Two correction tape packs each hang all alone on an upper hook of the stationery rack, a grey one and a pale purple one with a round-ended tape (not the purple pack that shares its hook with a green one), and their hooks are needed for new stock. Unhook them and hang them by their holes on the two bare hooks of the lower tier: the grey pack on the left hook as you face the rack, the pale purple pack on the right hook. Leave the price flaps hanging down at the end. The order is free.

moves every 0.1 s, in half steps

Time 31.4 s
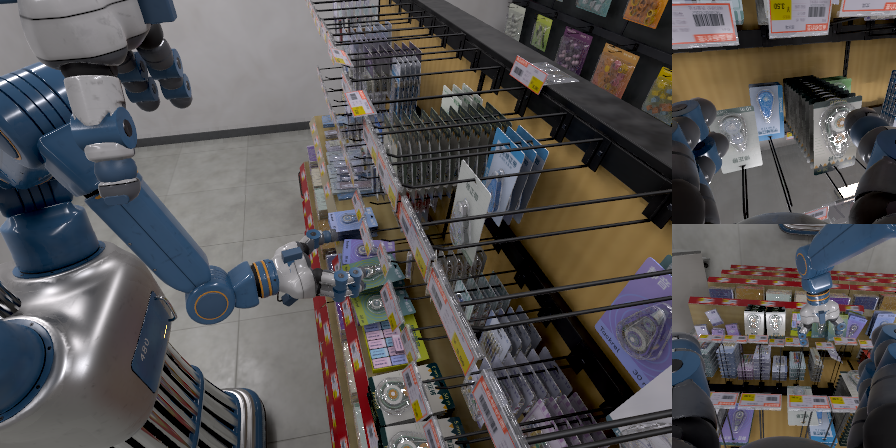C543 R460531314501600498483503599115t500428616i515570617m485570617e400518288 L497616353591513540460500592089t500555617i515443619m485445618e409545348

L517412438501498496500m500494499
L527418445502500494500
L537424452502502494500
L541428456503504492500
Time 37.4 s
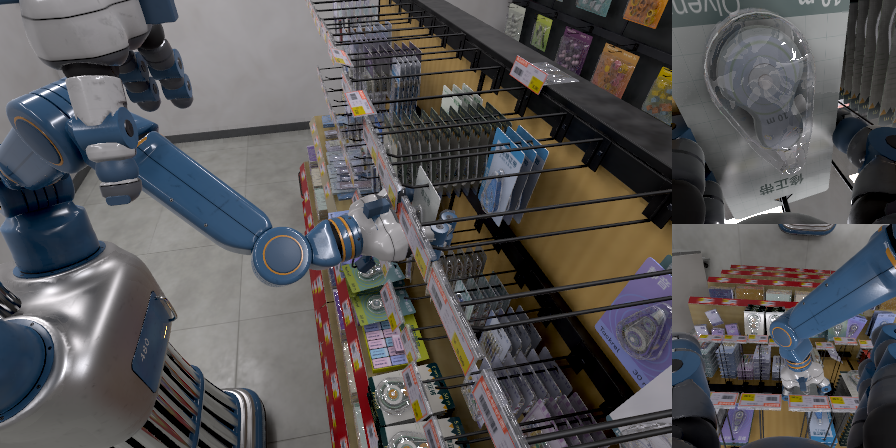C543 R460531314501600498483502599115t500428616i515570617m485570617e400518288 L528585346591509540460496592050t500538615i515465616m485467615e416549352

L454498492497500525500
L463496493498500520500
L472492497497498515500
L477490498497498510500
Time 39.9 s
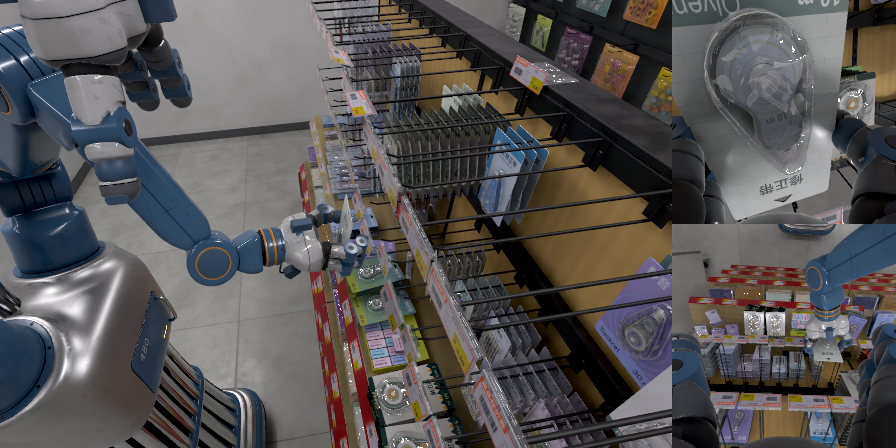C543 R460531314501600498483502599115t500428616i515570617m485570617e400518288 L501607358591521535465494594050t500538615i515464616m485467615e408537358

L484572574502510501500
L482572576500510500500
L481572578499508502500
L482570576499508502500
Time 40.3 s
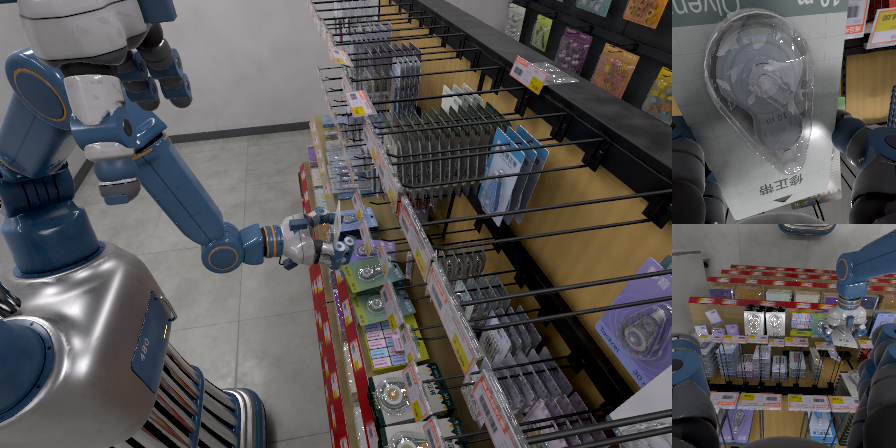C543 R460531314501600498483502599115t500428616i515570617m485570617e400518288 L497621373593521529471493596050t500538615i515464616m485467615e415542364

L485568576500506503500
L491566577500504503500
L495564580500502503500
L493562581500500503500e537548548
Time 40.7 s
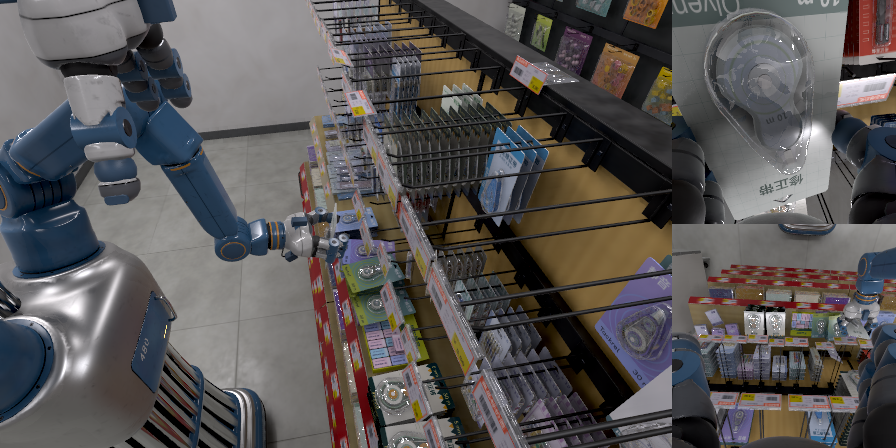C543 R460531314501600498483502599115t500428616i515570617m485570617e400518288 L495637392594523526476493597050t500538615i515464616m485467615e424552372

L491562582499500504500
L489562581499500504500
L490562579i499506499m501507499
L499554570500500503500
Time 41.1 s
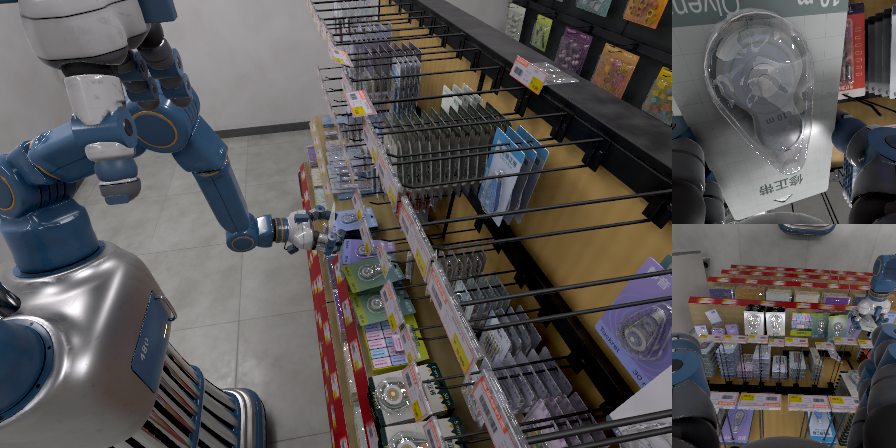C543 R460531314501600498483503599115t500428616i515570617m485570617e400518288 L493651410593525526476492597049t500538615i515464616m485467615e431564383

L512546555499500504500
L532530535499500504500
L546516518
L551504507500500503500
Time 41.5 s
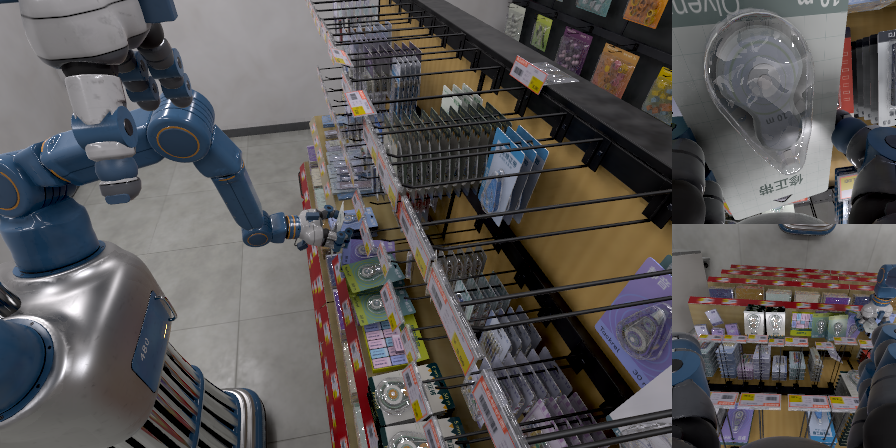C543 R460531314501600498483503599115t500428616i515570617m485570617e400518288 L500659418593528525476492597049t500538615i515465616m485467615e433571388

L550500506
L545492505501500498500
L538488505501500496500
L530480502500500493500
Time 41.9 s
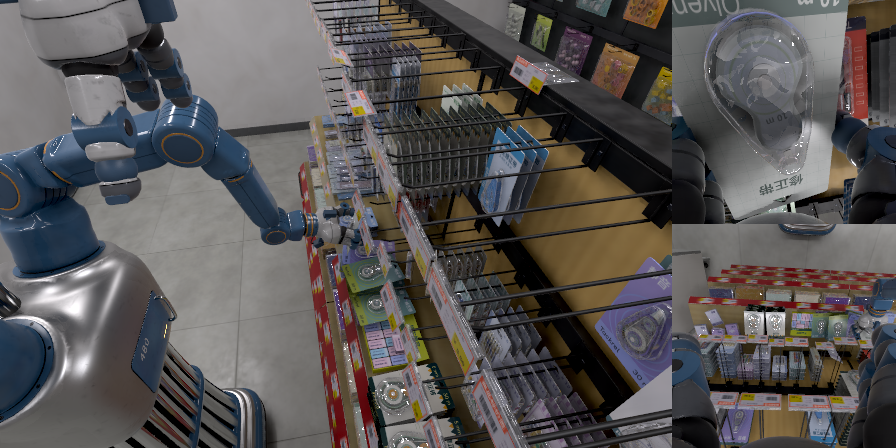C543 R460531314501600498483503599115t500428616i515570617m485570617e400518288 L510658420593527526476491597049t500538615i515465616m485467615e434573388

L522476501499500492500
L516474502500500493500
L510476503501500496500
L506484499500500497500
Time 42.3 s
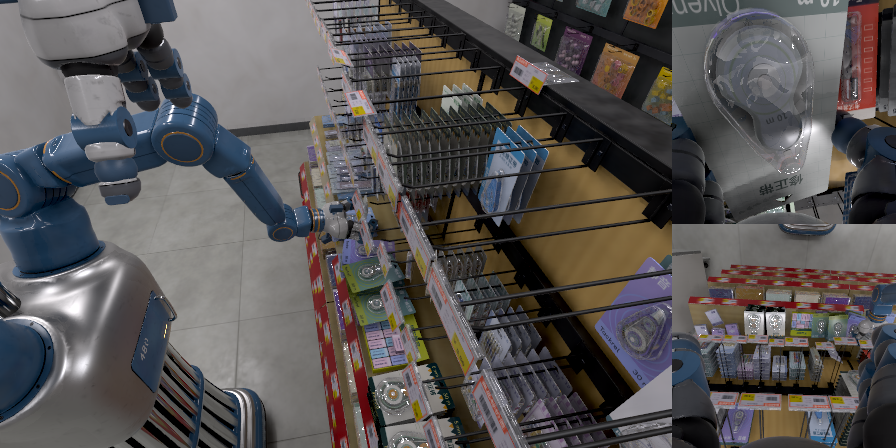C543 R460531314501600498483503599115t500428616i515570617m485570617e400518288 L513653420594523526475492597049t500538615i515465616m485467615e434572388

hold
hold
Li501505500m500507499
L499500502
L502500504
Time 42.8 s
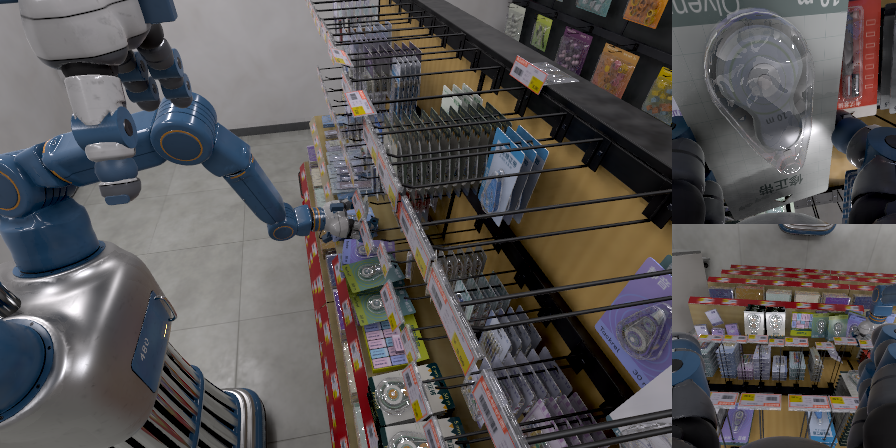C543 R460531314501600498483503599115t500428616i515570617m485570617e400518288 L514652420594522526475493597049t500538615i515465616m485467615e434572388

L504502505
L505502503500502503500
L504504501
L504504501500500500500
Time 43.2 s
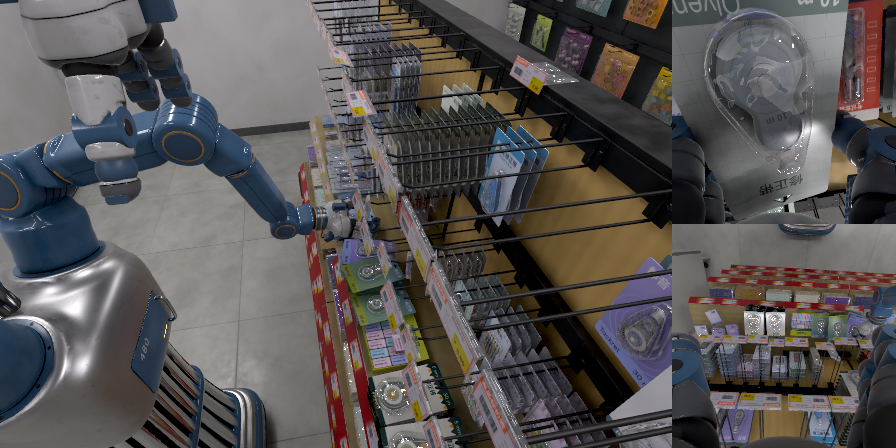C543 R460531314501600498483503599115t500428616i515570617m485570617e400518288 L515653421594523525476493597049t500538615i515464616m485467615e434573389

L504504501
L504504501
L504504501
L509504501
